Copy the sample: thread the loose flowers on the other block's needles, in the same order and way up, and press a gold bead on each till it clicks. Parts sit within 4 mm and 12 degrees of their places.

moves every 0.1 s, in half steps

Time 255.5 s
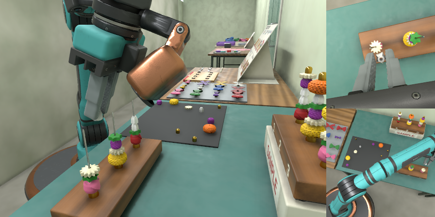C519 R473530333464593512531500595016

hold
hold
hold
hold
R488498499
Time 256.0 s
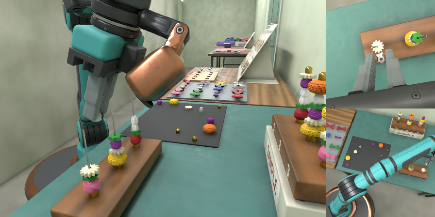C519 R473530333464593512531500595016

R476500496
R469502494
R469506494
R478506498
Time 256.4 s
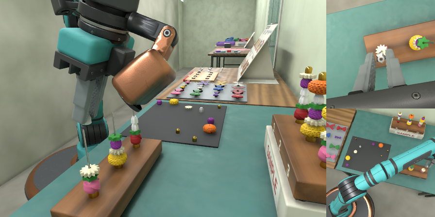C519 R469531332464593512531500595016

R486508499
R494510502
R496514502
R498520502
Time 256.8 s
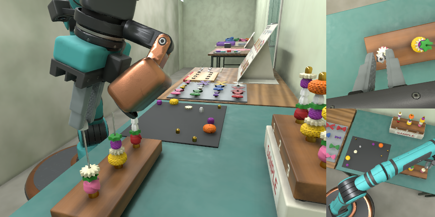C519 R468533331464593512531500595016

R498528502
R498544502
R498558502
R498564502
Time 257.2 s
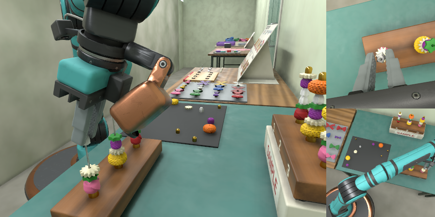C519 R468541331464592512531500595016

R498560502
R498548502
R498536502
R500522502
